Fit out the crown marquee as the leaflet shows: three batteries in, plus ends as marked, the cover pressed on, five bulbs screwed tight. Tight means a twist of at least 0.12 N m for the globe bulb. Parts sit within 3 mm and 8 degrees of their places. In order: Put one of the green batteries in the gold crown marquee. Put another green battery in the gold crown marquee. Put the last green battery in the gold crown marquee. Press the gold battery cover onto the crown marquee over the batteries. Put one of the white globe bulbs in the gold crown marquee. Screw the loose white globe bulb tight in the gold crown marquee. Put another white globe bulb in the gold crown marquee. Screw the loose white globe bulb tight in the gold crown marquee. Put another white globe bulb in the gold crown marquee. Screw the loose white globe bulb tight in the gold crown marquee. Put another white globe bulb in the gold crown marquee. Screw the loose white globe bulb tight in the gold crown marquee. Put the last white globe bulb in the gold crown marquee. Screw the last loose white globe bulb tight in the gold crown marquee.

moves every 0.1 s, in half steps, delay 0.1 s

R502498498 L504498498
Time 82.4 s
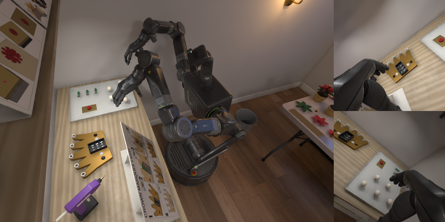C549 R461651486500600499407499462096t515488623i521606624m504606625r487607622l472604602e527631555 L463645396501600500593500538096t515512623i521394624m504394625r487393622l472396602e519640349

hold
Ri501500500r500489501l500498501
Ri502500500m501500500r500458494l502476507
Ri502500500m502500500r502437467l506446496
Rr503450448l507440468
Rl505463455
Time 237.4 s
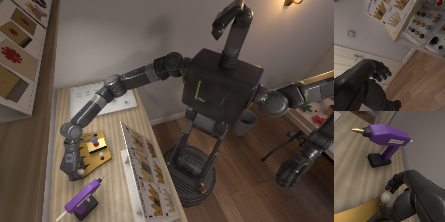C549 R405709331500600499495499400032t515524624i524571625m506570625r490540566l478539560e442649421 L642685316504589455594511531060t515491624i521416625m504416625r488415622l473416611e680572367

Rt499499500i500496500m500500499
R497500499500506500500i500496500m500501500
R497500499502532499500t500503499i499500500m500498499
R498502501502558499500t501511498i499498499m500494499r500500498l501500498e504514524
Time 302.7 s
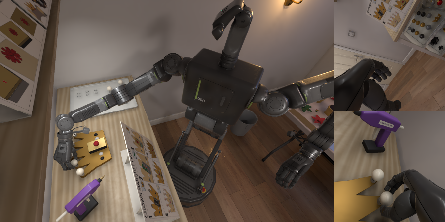C549 R393710343501600499494499400030t515524625i524568626m506569625r490540566l479539560e449661418 L642685316504589455594511531060t515491624i521416625m504416625r488415622l473416611e680572367

Rt500502499i500497499m500499499
Rt500508498i499494498m500498499l500500499
R498500501500506500500t501515497i499491498m500495498r500500497l500500497
R498500501500520500500t501520495i498489497m499492497l501500497
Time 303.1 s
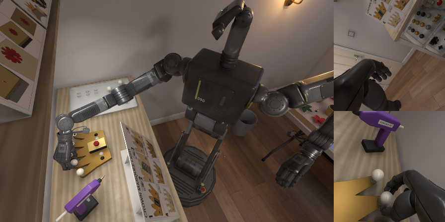C549 R393710343501600499491499400028t515524624i524567626m507568625r490540565l478539559e449661418 L642685316504589455594511531060t515491624i521416625m504416625r488415622l473416611e680572367

R498500501500532500500r500500497
R497500499500536500500r500500497l501501498
R497498499500538500500t502518495l501500498
R497498499500538500500r500500497l500500498
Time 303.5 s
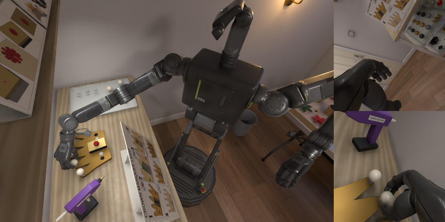C549 R393710343500600499467499405027t515525624i524567626m506567625r490540561l479540555e451664423 L642685316504589455594511531060t515491624i521416625m504416625r488415622l473416611e680572367

R497500499500538500500r500500497l500500498
R499498498500538500500
R499498498501538502500r500501498l500501498
R499498498500540500500
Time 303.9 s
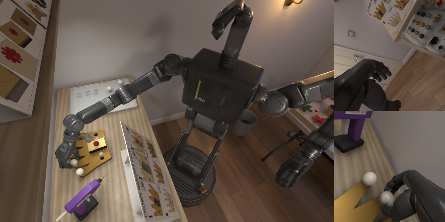C549 R392710343500600499446499416027t515525624i524567626m506567625r490540558l479540553e453667425 L642685316504589455594511531060t515491624i521416625m504416625r488415622l473416611e680572367

R501498496500538500500
R501498496502538499500r499501499l500501498
R499498498502538499500
R499498498500540500500t506518495r500501499
